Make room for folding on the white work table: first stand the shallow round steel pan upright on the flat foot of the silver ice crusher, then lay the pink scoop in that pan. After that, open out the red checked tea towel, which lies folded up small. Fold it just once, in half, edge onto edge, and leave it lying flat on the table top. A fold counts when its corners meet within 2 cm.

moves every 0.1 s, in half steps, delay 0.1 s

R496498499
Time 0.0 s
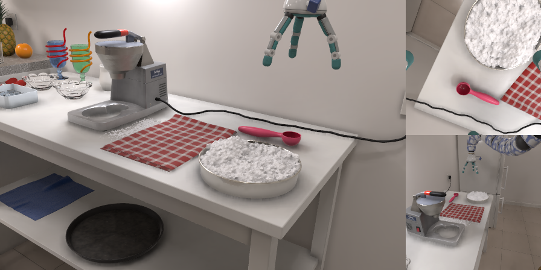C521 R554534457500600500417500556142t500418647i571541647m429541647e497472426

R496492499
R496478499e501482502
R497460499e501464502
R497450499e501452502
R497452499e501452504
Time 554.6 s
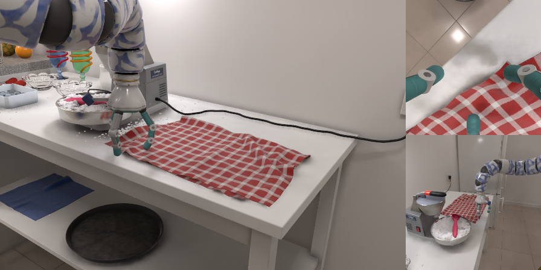C521 R456593467498600490529510595078t500453647i541524647m459523647e455513409

hold
hold
hold
hold
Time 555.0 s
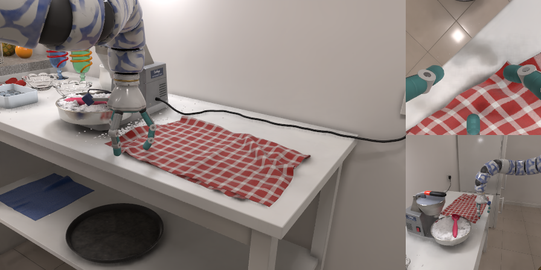C521 R456593467498600490529510595078t500453647i541524647m459523647e455513409

hold
hold
hold
hold
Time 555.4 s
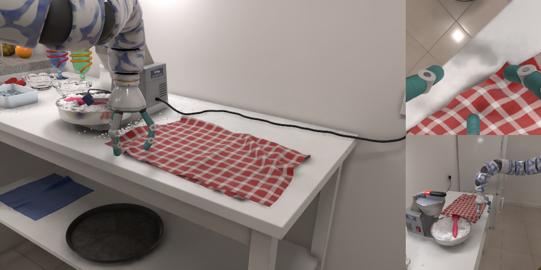C521 R457593467498600490529510595078t500453647i541524647m459523647e455513409

hold
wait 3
R498508501502500499500
R498516501503502497500
R498524501
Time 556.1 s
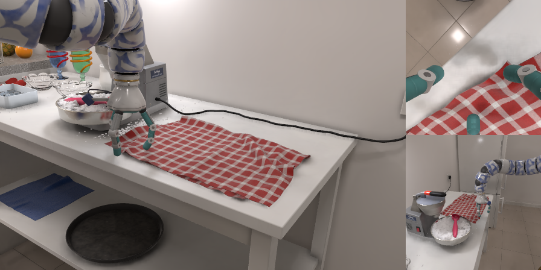C521 R457594467499600491529509595078t500453647i541524647m459523647e454513409

R497524499505502496500e488520489
R497518499e489518491
hold
hold
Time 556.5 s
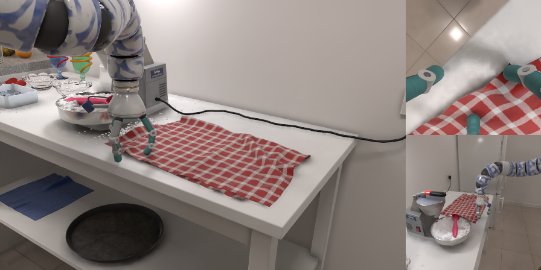C521 R457597467500600493530507595078t500453647i541524647m459523647e453516408

hold
hold
R501500497499496498500t500505500i496497500m504497500
R505500496499490498500
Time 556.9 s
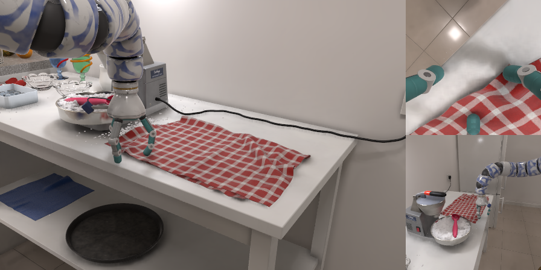C521 R457597467500600493530506595078t500453647i540523646m460523647e453516407

R508500497497486499500t500505500i496498500m504498500
R508500497497486499500t500505500i496498500m505498500
R508500497497484499500t500505500i496498501m505498500
R507500495499482498500t500506500i496498501m505497500e499502496
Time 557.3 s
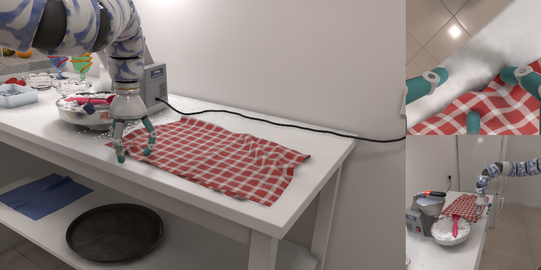C521 R458597467501600493524507597066t500460647i537521646m465520647e453515407

R507500495499480498500t500506500i496498501m505497500e496506495
R508500497499482498500t500506500i496498500m505497500e492512496
R509500497499482498500t500506500i496497500m505497500
R509500497499480498500t500506500i496497500m505497500
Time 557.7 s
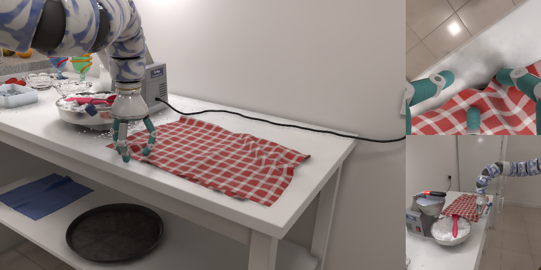C521 R460597467502600493514506599053t500468647i532519647m471517647e453516407

R508500497499478498500t500506500i496498500m505497500
R508500497499476496500t500506500i496498500m505497500e497502499
R508500497499474496500t500506500i496498500m505497500e492508496
R508500497500472494500t500506500i496498500m505497500e492508494
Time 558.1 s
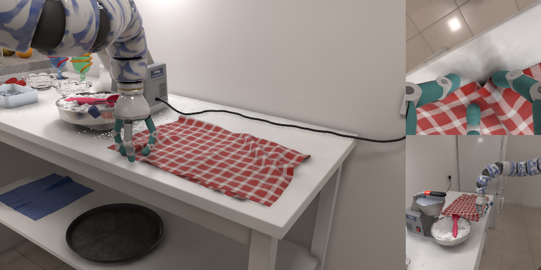C521 R462597466504600493499507600038t500477647i527516646m478513647e453515406

R506500498500472494500t500506500i496498501m505497500e492504494
R502500499500474494500t500506500i496498501m505497500e492504494
R498500501501480496500t500506500i497498501m505497500e488510496
R494500502501488496500t500506500i496497500m505497500
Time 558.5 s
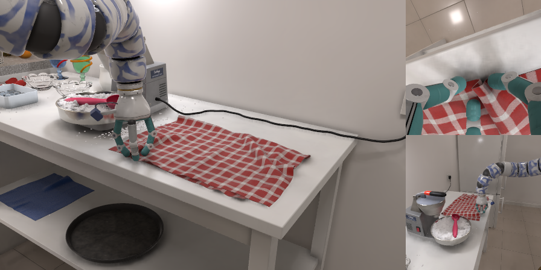C521 R462597466508600494486507599026t500483647i522514647m483510647e451516405

R492500503501494496500t500506500i496497500m505497500
R492500503501496496500t500506499i496497500m505497499e489508499
R491500503501496496500t500506499i496497500m505497499
R491500503500496494500t500505500m505497500
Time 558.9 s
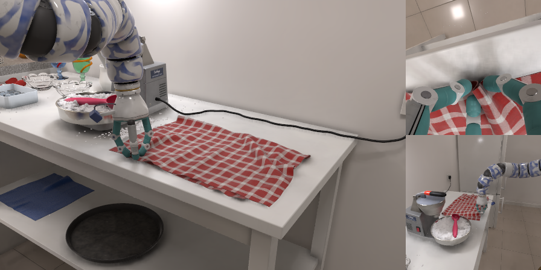C521 R461597466510599495482507598013t500491647i517510646m488507647e449518405

R489500504502496493500t500504500i497498500
R489500504502496493500t500505500i497498500m504497500
R489500504501496496500t500506500i497498501m505497500
R491500503499496498500i496498500m506496499
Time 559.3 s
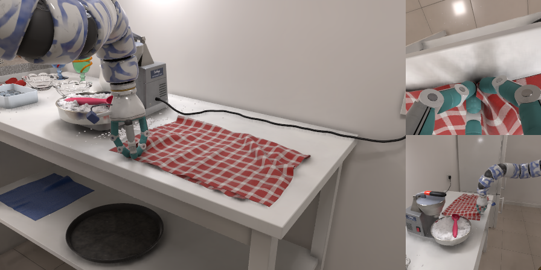C521 R460597467513599496480507598005t500495647i514508646m492505648e448518405

R491500503500496500500i496497500m507496499
R490500501501496502500i495497500m508495498
Ri495496499
Ri493496499
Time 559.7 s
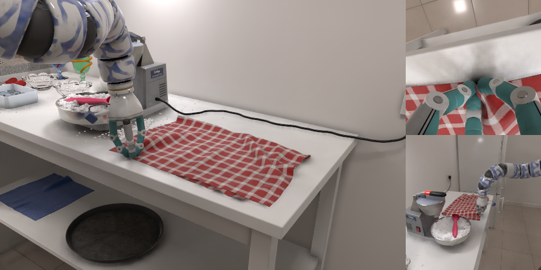C521 R459597468514599497477506597003t500495649i512507648m492504650e448517405

Rt500511494i490494494m515492491
Rt500524485i475485482m530483477
Rt500534474i463479466m542477459
Rt500536470i460477461m544476453
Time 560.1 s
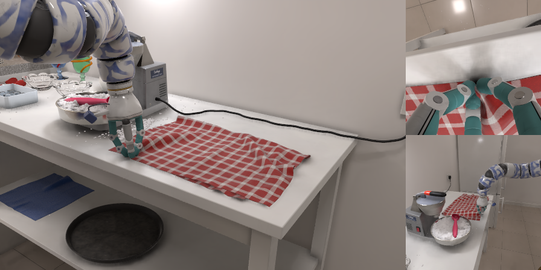C521 R459597468513599497477506597000t500496649i511507647m493503650e448518405

hold
Rt500535471i461477462
Rm543475453
hold
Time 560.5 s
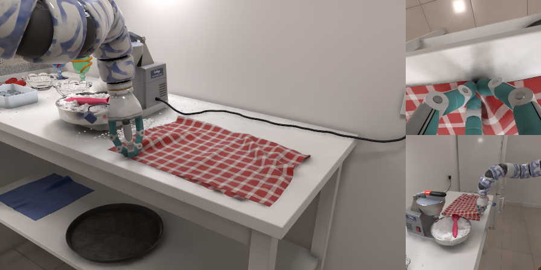C521 R459597467513599497477506597000t500497648i510507647m494504649e448518405

hold
R499486504499504504500
R503472509501506510500
R507456514505510515500
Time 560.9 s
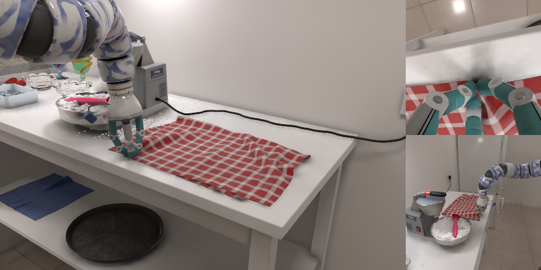C521 R459596468512599496478506597000t500497648i510507647m494504649e448517405

R508450516506512517500e530476502
R508450516505512515500e537466502
R506456513505510513500e535468503
R503470508503506509500
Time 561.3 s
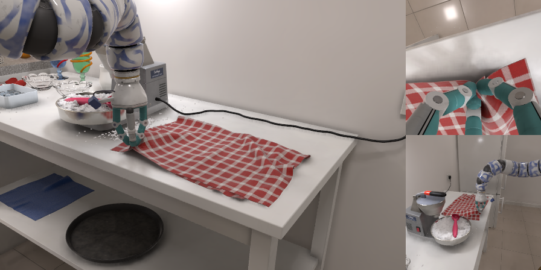C521 R460589470503600499484502599000t500497648i510507647m494504649e453513406

R501484504502504506500
hold
Ri461477462
hold
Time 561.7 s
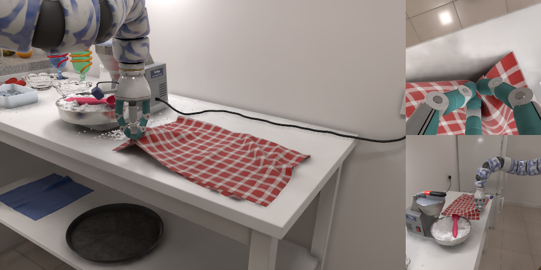C521 R461586471500600500486500599000t500497648i511507647m494504649e455512406

hold
R494508496498498494500t500534472
R490520491496498489500
R487532487494496483500
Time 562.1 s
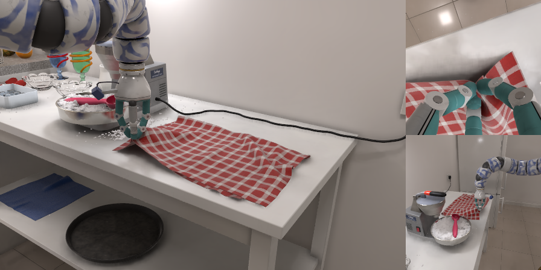C521 R460587471501600499486501599000t500497648i511507647m494504649e454512406

R487536486493496481500
R489536487494498483500
R490536489495498487500e476522498
R495532491
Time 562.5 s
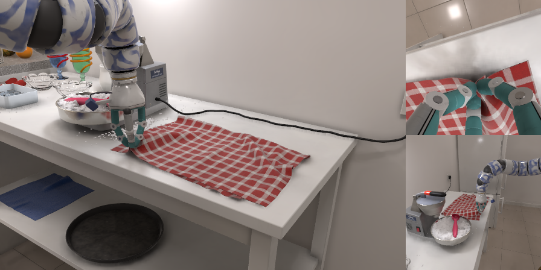C521 R459593468511599496484506599000t500497648i511507647m494504649e450514406

R496528495
R497520497499500498500
hold
hold
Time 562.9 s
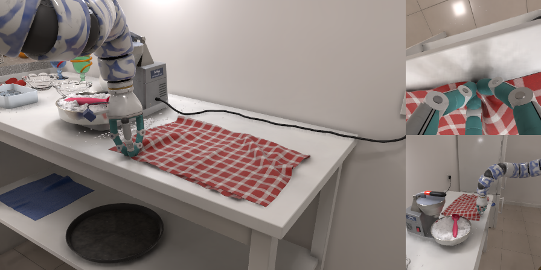C521 R459597468513599495484507598000t500497648i511507647m494504649e449517406

hold
R499502498m542475455
R502502499t500520483i472483476m531482470
R503502497501502502500t500490497i501500495m502498491
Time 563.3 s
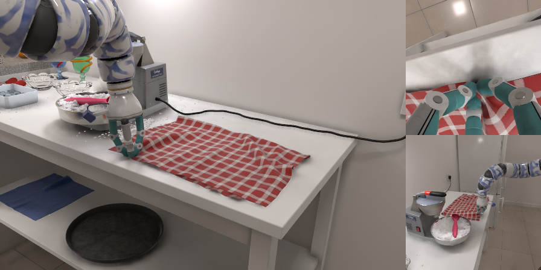C521 R459597468513599495484507598000t500497647i511507647m494504649e449517406

R505502496t500461500i526515500m473515498
R505500496499502503500t500463501i531519501m465521499
R506498498499502504500t500467500i528517501m466521501
R506500498499502504500t500487499i523513500m483510500
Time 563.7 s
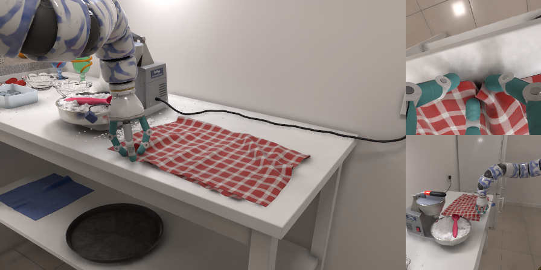C521 R460597467512599495485507599056t500461647i529517645m469517647e450517406

R508502497499502504500i518510500
R508502497498502505500i515508500m499500500
R508502497498502507500i511506501
R508502497498504507500
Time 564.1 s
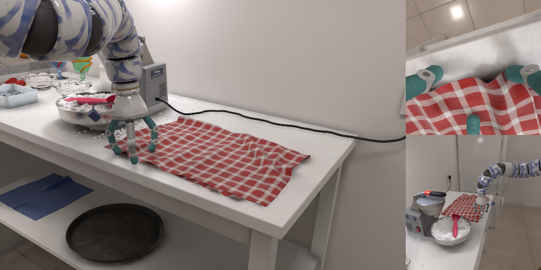C521 R461597467508600495486506599082t500453647i545526645m459523647e451517406

R507502495498504507500i504502502
R503502497498510505500i501501502
R499502496497518503500i499500502
R493502498498524501500i496499501
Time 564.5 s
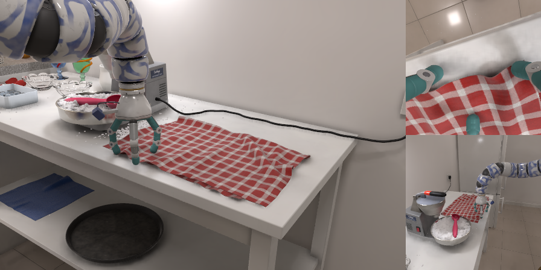C521 R462597466503600494489506599085t500453647i550528646m459523646e452518406

R490502501500528500500i494499501e499502504
R488502502500528500500i493498500e503496503
R488502502500526500500i493499500e506494504
R488502502499524498500i494499500e501498504
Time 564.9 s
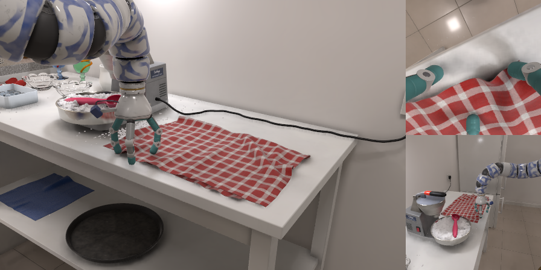C521 R461597466501600493505506600081t500453647i544525647m459523646e452517406

R488502502499522498500i495499500
R488502502499520498500
R488500502500518500500
R488500502500518500500e497504503
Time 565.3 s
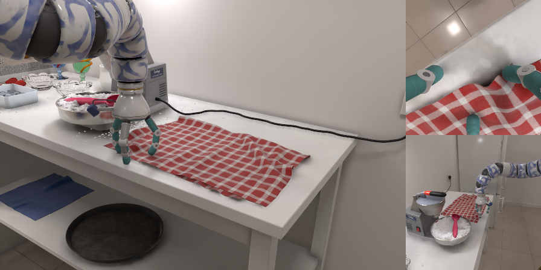C521 R460597467501600493515507599078t500453647i539522646m459523646e451518407

R488500502500518500500i500502501e501498504
R488500502500518500500e506494504
R488500502500518500500i501502501e506494504
R489500504500516500500i502502501e503496503
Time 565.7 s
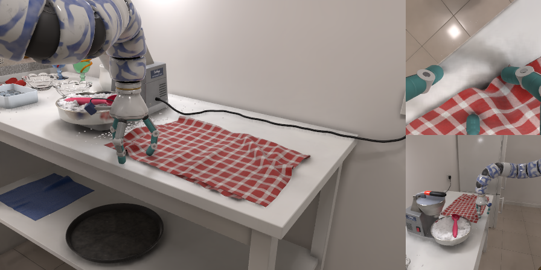C521 R458597467500600493525507597077t500453647i538523647m459523646e452517407

R489500504500514500500i503502501
hold
Ri503501500
R497496499i504501500
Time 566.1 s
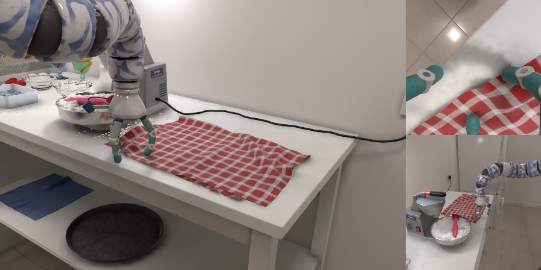C521 R457597468499600494532506595077t500453647i539524647m459523646e451517407

R497488499
R497480499i503501500
R498474501i500500499
R498474501
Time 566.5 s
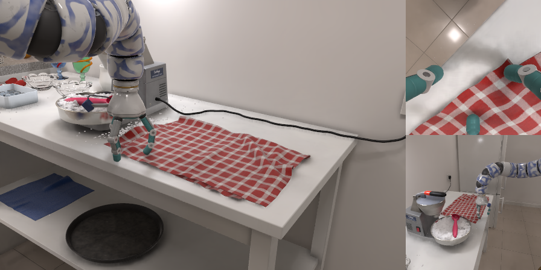C521 R456595468499600494532506595080t500453647i542524647m459523646e452516407

R498478501i499499500
R497486499
R497492499
hold
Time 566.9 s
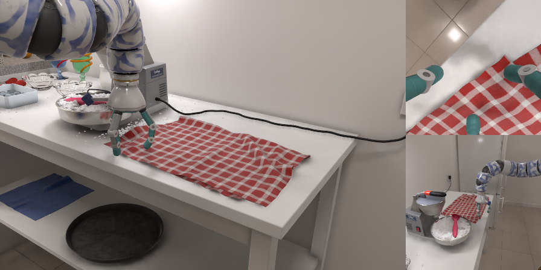C521 R457592468499600494532506595079t500453647i541524647m459523646e452515407

hold
hold
R492500503500504500500t500502500i498499500m502499500
R488504502500508500500t500512500i490494500m511494500
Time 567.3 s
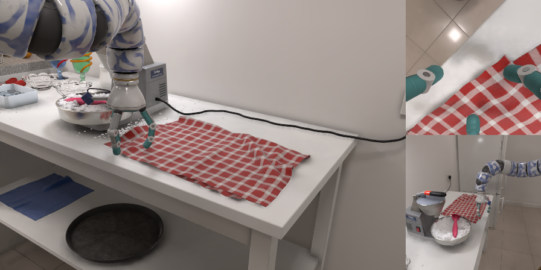C521 R456592468499600493532507595079t500453647i541524647m459523646e452515407

R482506504500510500500t500512500i490494500e498502505
R480506505500512500500t500511500i490494500m510495500e502498506
R480506505500512500500t500509498i488493497m511494497e504494505
R482506504500512500500t500503500i497498500m503498500e504494505
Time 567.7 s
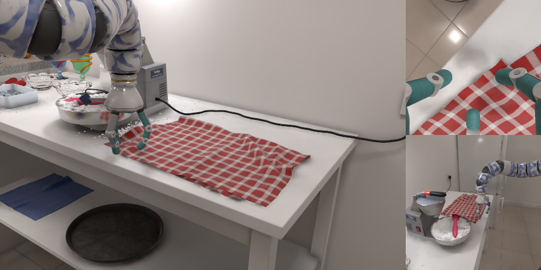C521 R454593468498600493537507593053t500466647i530517647m470517647e452516408

R484510503500510500500t500509498i489494497m511494497e501498504
R486514503500508500500t500498501i502502501m498501501
R492520501t500497501i503502501
R496520501
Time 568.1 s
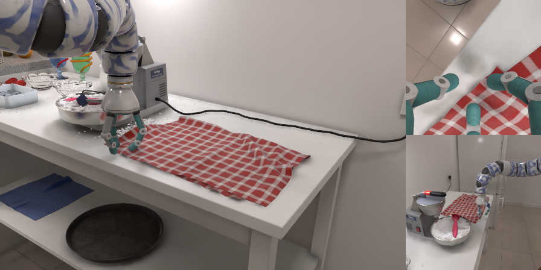C521 R452596469498600493543507590044t500469646i525515646m475515646e451516408

R498514501
hold
R498502501
hold
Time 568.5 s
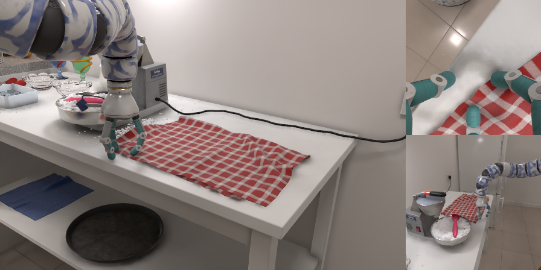C521 R452597469498600493543507590048t500468647i527516647m473516646e451517409

Rm499501501
Ri501501500
Rt500505500i497498500m503499501
R502500499500498500500i496498500m504498500
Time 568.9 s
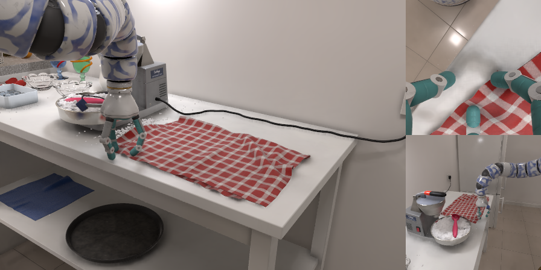C521 R452598469498600493543507590048t500468647i527516646m473516646e451517409

R504500499500494500500t500505500i496498500m504498500
R506500498500490500500t500505500i496498500m504498500
R506500498500488500500t500505500i496498500m504498500
R506500498500488500500t500505500i496498500m504498500
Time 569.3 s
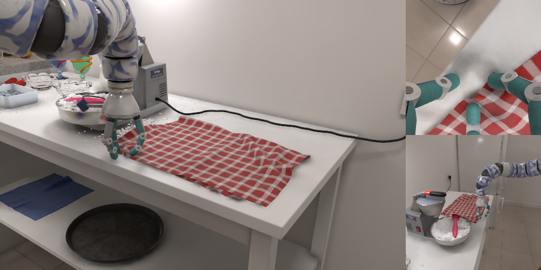C521 R453598469498600494539507592034t500476647i522513646m478513646e452516408

R506500498500486500500t500505500i496497500m504498500
R506500498500486500500t500505500i496497500m504498500
R506500498500486500500t500505500i496497500m504498500
R508500497499484498500t500505500i496498500m504498500
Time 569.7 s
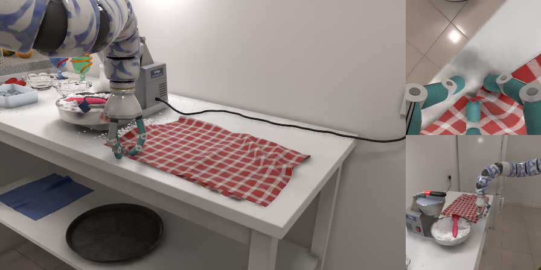C521 R454598469499600493533507594024t500481647i518510647m482510646e453515408

R508500499499482498500t500505500i496498500e501502502
R508500499499478498500t500505500i496498500m503498501e494510500
R506500500499476498500t500505500i496498500m503498501e494510500
R506500498500470500500t500505500i495498500m503498501
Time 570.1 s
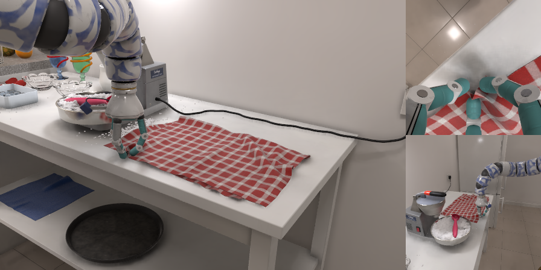C521 R456598468500600493521507598013t500489647i514508647m487508646e452516408

R506500498500466500500t500505500i495497500m504498500e500502500
R508500499500460500500t500506500i494497500m505498500e497506499
R508500499500458500500t500506500i494497499m505498500e501504502
R506502500499460503500t500507499i497500498m504498499e504500501
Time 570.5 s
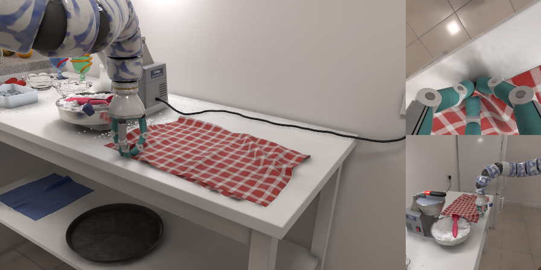C521 R457597468502600493503507600007t500493648i512505648m488506648e452516408

R504502501499466503500t500508496i489495495m509495495
Rt500521487i473486482m525486483
R498502501500488500500t500531477i461479467m537479468
Rt500534473i459478460m540477461
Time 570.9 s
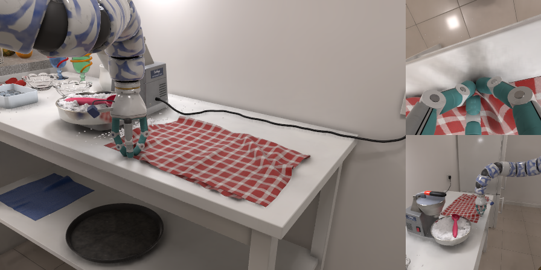C521 R458597468502600493486507599003t500495648i510505647m489506647e453515408

Rt500533473i460478461
hold
hold
Ri464484465m534476464
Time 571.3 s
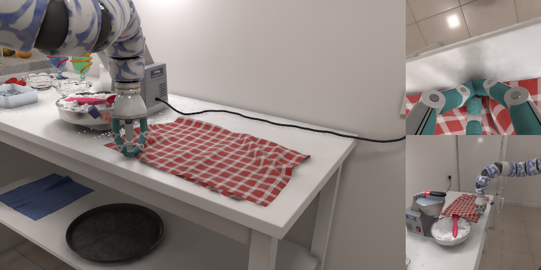C521 R458598468502600494484507599000t500497646i509497645m498507644e453515408

Rt500529477m526478470
R498498501t500520484i468497475m514477480
Rt500518485i471499478
Rt500518484i469498476m512475482
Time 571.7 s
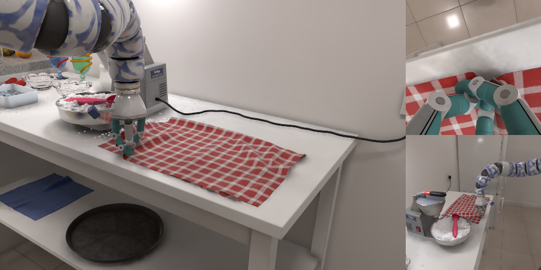C521 R458598468502600493484507599013t500511640i503486639m515510634e453515408

Rt500516485i467497472m511474482
Ri466497471
R501490502503502501500t500516486m511475482
R504478505504504501500m511475481
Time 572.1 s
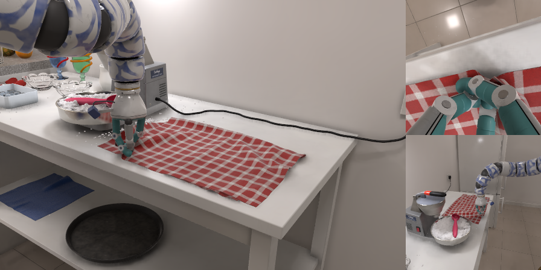C521 R458598468502600493484507599016t500512639i503485640m517509634e453515408

R505464509507506502500t500516485
R508456510507506502500i466497471
R507456508507506502500
R509460507507506502500t500516485
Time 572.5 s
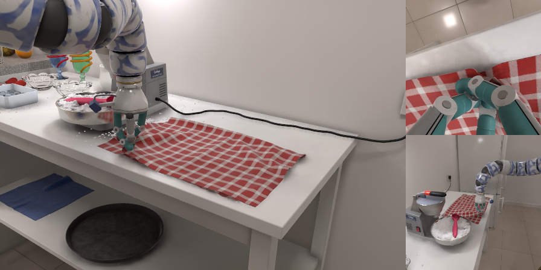C521 R459592470501600497487503599016t500512639i503485640m518509634e454513407

R505472507
Rm510475481
R499492503
hold
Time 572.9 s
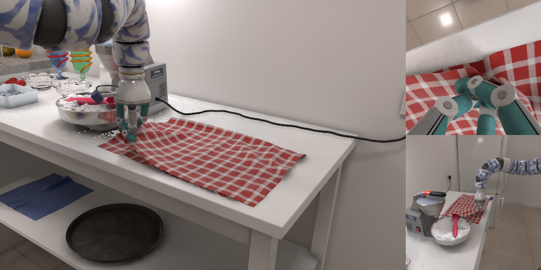C521 R461588471500600499489501599017t500513639i503484640m518509634e455512406

hold
hold
hold
hold
